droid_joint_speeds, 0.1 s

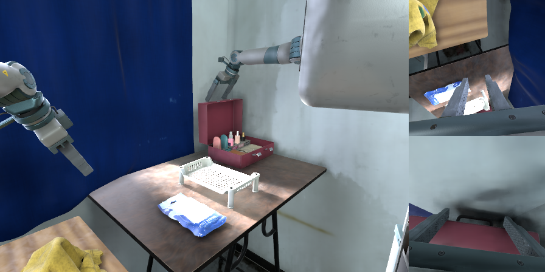R joints 57 69 -54 58 77 -53 1, 694 -781 294, 55 -15 -82, -26 -97 0, 127. L joints 73 39 -92 94 -87 49 -61, 643 90 212, 9 -54 -84, 93 -25 26, 39. Torso joints 877. Base. Camera 70 454 461, 47 -84 -27, -87 -49 1

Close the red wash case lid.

[0.16, -0.16, -0.05, -0.23, -0.12, -0.20, 0.00, 0.01, 0.00, 0.00, 0.00, 0.00, 0.00, 0.00, 0.00, 0.70, 0.000, 0.000, 0.000, 0.00]
